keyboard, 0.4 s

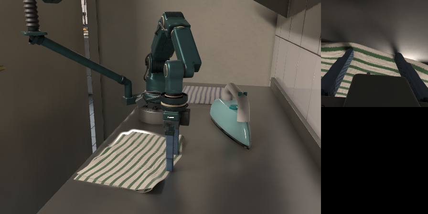R 33 365 687, 0 100 0, -19 0 -98, 79. Camera 379, 0 31 95, 100 0 0

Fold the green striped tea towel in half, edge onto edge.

> r14 w1
